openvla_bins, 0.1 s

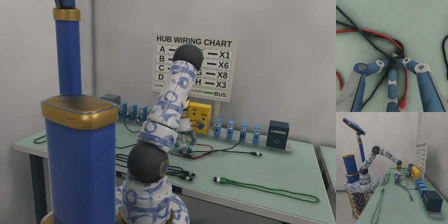R 74 170 1214, 9 99 13, -90 14 -42, 17, tips 0 -18 147, 16 9 147, -12 8 144. Base. Camera 545, 6 -95 -31

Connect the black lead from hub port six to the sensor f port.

128 128 128 129 129 127 32 128 127 127 128 128 128 127 128 128 128 128 128
